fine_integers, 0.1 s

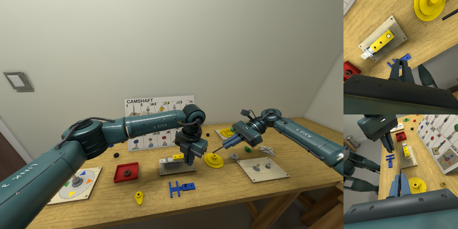R 500 -242 964, -12 81 -58, 99 14 -1, 4. L 444 -74 931, 0 0 -100, -66 -75 0, 9. Base. Camera 121 -1 1311, 89 -1 -46, -1 -100 0
49997,-24245,96428,-15123,-17327,-7761,438,44399,-7380,93136,29379,-11055,-38,903,0,0,0

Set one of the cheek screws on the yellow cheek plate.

49997,-24242,96433,-15123,-17326,-7761,45,45619,-6808,93538,30117,-8837,-35,665,0,7,2
